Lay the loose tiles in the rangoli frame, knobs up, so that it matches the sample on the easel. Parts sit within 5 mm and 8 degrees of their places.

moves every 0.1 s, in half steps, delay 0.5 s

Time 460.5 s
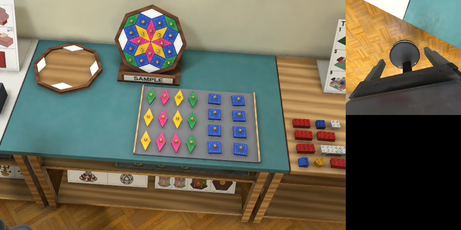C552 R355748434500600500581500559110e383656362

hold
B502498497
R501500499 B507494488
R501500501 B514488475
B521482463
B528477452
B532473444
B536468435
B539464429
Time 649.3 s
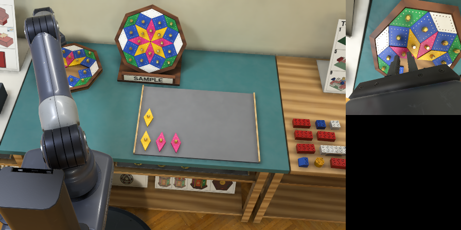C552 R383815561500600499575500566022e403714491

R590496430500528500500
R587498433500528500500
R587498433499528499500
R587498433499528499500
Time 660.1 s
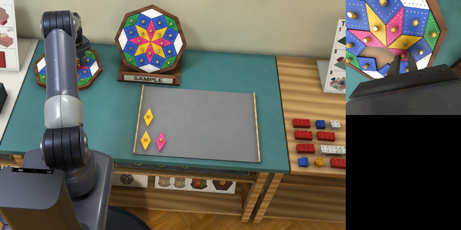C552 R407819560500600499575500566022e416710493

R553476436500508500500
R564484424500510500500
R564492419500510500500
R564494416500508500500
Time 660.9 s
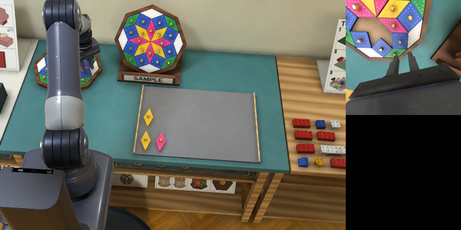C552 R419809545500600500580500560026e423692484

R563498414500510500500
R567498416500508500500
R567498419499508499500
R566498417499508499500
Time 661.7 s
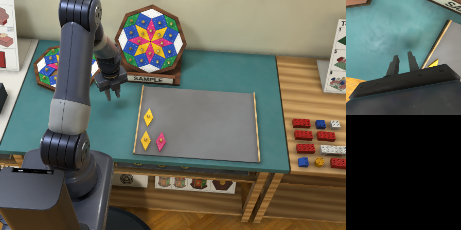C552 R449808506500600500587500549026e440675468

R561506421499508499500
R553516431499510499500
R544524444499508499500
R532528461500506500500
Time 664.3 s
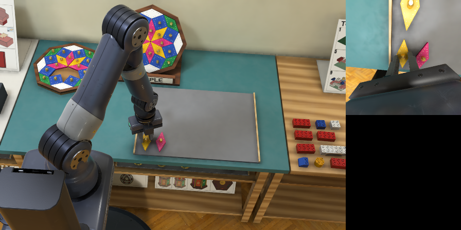C552 R480820468500600500594500535026e469678456

hold
hold
hold
hold
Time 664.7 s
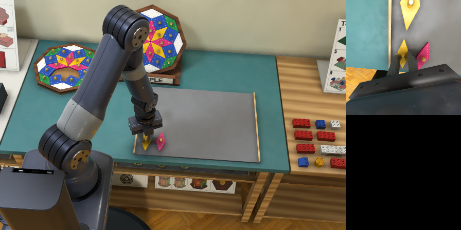C552 R480820468500600500594500535023e469678457

hold
R500484500
R499468501
R490464509500504500500
R478468520500510500500
R460470536500514500500
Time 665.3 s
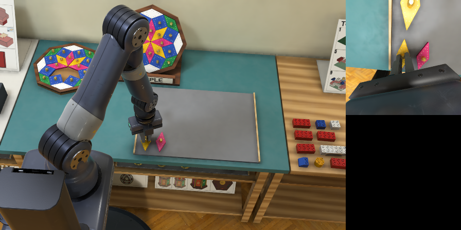C552 R480820468500600500594500535011e469678457

R442472549500518500500
R428478564501520501500
R421488573501520501500
R418494573501520501500
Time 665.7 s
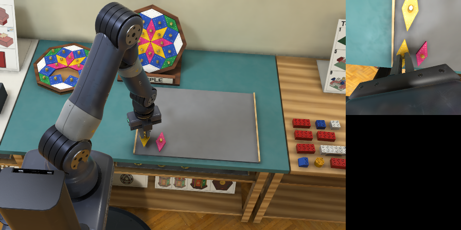C552 R479815469500600500594500533011e466674454

R416498575501520501500
R418502573501520501500
R416504575500520503500
R415502576501520501500
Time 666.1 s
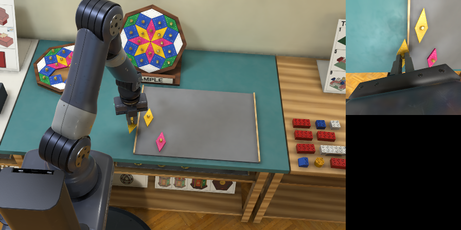C552 R465809481500600500598500519011e454670456

R413500577501520501500
R413500577500520500500
R416500577500520500500
R416502577501520501500
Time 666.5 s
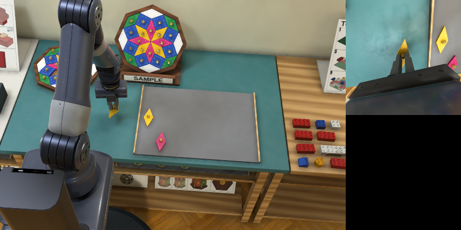C552 R447808498501600500600499504011e441672464

R418504576501520501500
R419502575501520501500
R418500573501520501500
R419500575501520501500
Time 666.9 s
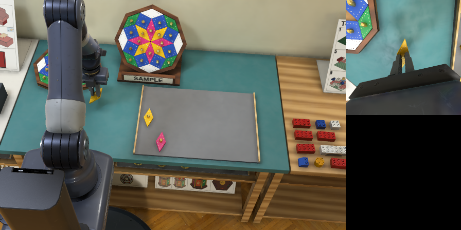C552 R428809515501600499599499489011e429676471

R424500574501518501500
R431504567501518501500
R437508556501518501500
R452512540501516501500
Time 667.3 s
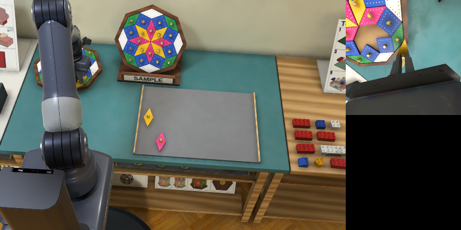C552 R412809529501600499597499476011e418684477

R467516529500512500500
R482520516
R493522507
R500514500
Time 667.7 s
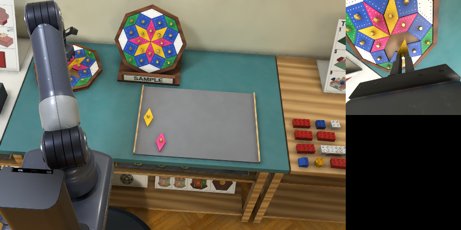C552 R393810547500600499592500460011e409695484

R501504499
hold
hold
hold
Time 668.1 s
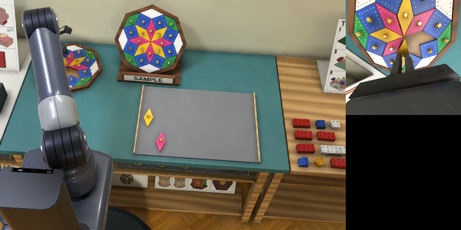C552 R386814552500600499589499454011e405704488

hold
R503498497
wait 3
R503502497
R503506497
R501510499
R499510499
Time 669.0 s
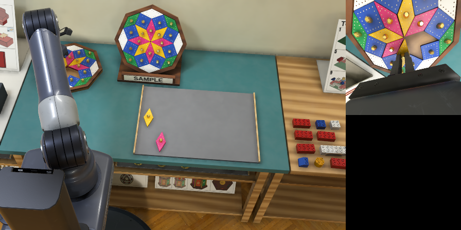C552 R386816553500600499589500454011e405705488

R497510497501498501500
R496508496501494501500
R499506496
hold
R501500499
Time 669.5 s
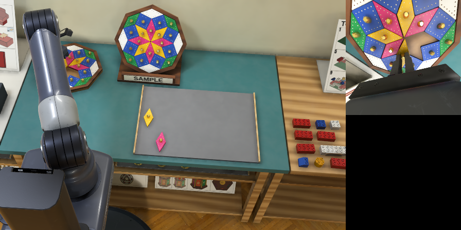C552 R386817553500600499589500454011e405706489

hold
R501500499500500500514
R501500499500500500511
hold
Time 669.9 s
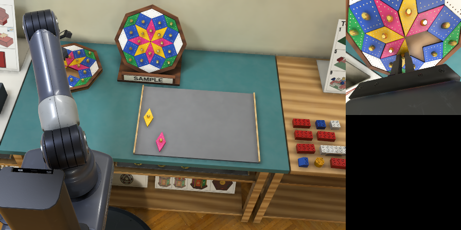C552 R385819552500600500590500456011e404707489

hold
R501494499
R501482499
R503468497
R513466491
R528468483500500500504
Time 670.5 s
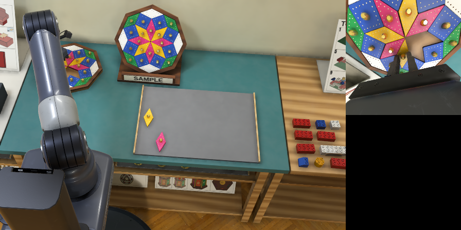C552 R385820552500600499590500456022e404708489

R548470470
R568472458
R584480447500498500500
R593490441
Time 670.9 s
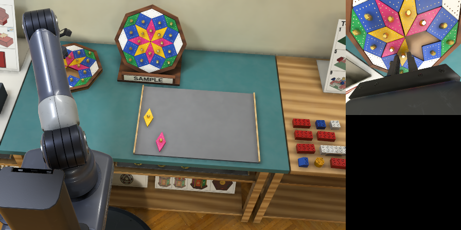C552 R386816552500600500590500456022e405705488

R595496442
R598498439
R597498440
R595498442499498499500
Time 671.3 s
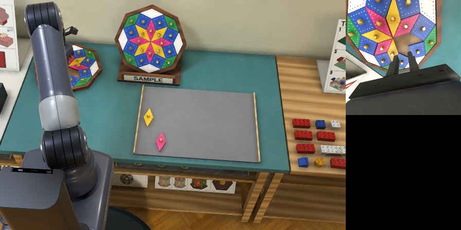C552 R395810547500600500590500456026e410696484

R595498442
R595498442
R595498442
R597498440500498500500
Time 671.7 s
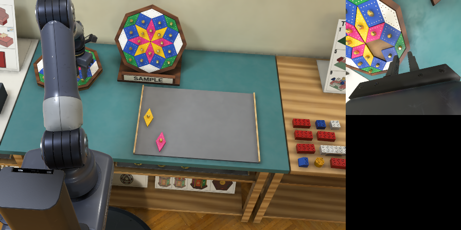C552 R416809534499600500590501457026e421686479

R596498439
R594500437
R596502439
R594506443500498497500
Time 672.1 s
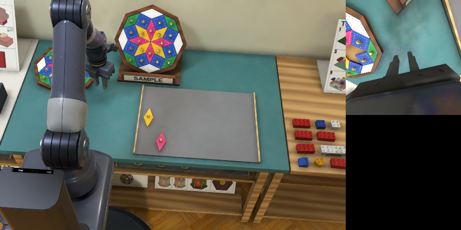C552 R437809522500600500591500458026e433680474

R586512450
R573518459
R553522469
R534524481
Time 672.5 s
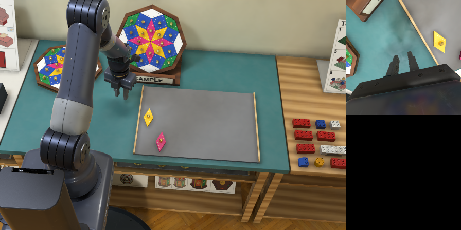C552 R458809509499600500591501459026e446677468

R516516491
R504504496500500500500
hold
hold
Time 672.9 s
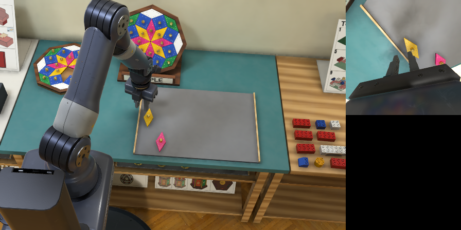C552 R475811499500600500591500459026e458678464

hold
hold
R499500501
hold
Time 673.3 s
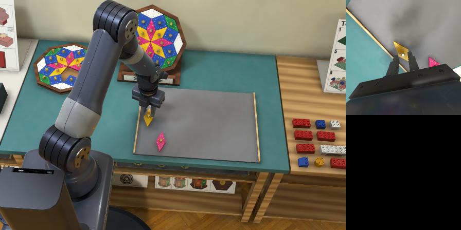C552 R481815495500600500591500459026e462680464

hold
R499500499
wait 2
R500510497
R500520497
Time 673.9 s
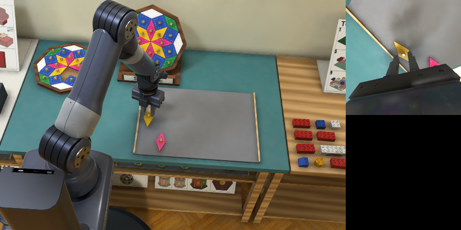C552 R481815495500600500591500459026e462680464

R501524499
R501520499
hold
R499502499
hold
R500498500500500500474
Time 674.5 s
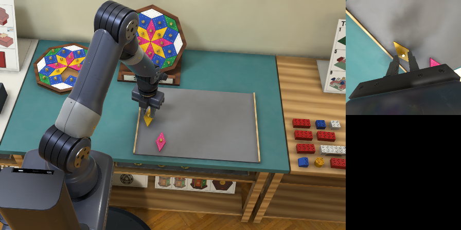C552 R481817495500600500591500459026e463682466

R500498500
hold
hold
hold
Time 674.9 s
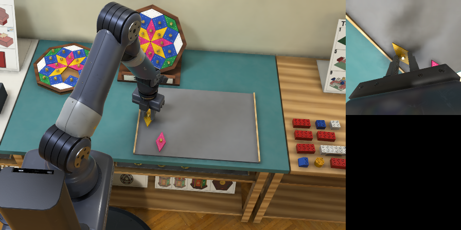C552 R481820495500600500591500459026e464684467

hold
hold
hold
R500484497
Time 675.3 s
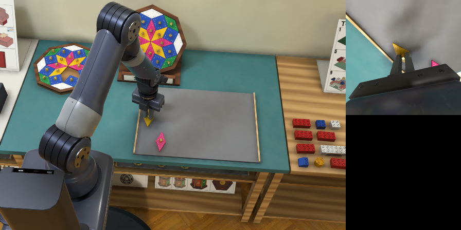C552 R481820495500600500591500459011e464684467

R499468499500498500500
R488464505500494500500
R475468517500490500500
R456468529500484500500
R437468540500480500500
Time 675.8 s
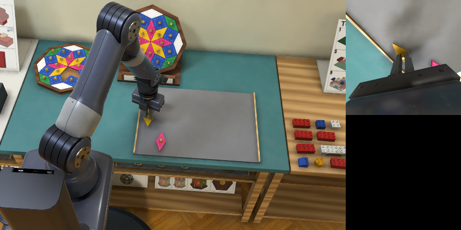C552 R481820495500600500591500459011e464684467

R424478549500478500500
R414488560500476500500
R410494564501476501500
R413498562501478501500
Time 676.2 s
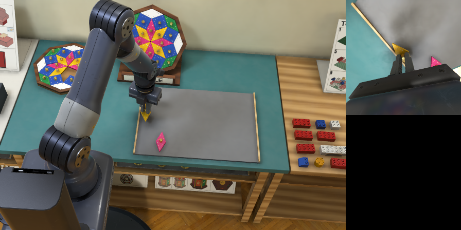C552 R477812498500600500594500465011e460679464

R413500562501478501500
R413502564500478500500
R414502563500478500500
R414502563501478501500
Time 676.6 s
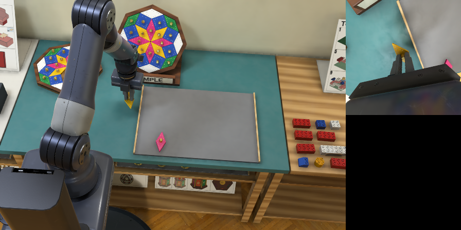C552 R463808508501600500598499479011e448677468

R413500564501476501500
R411500563500476503500
R413500562501478501500
R419504559501478501500
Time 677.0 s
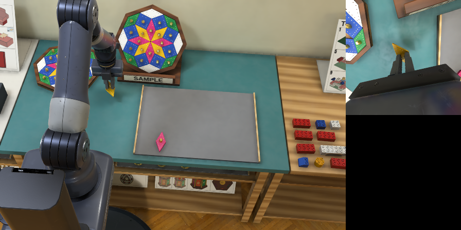C552 R441809524501600500600499498011e436680474

R426504552500478500500
R434506546500478500500
R450510534501482501500
R469518522501488501500
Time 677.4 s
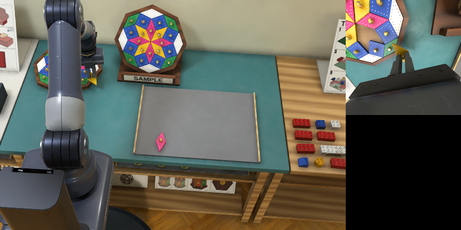C552 R421809538500600499599500516011e425687480

R484522512501494501500
R493524504
R499514501
hold
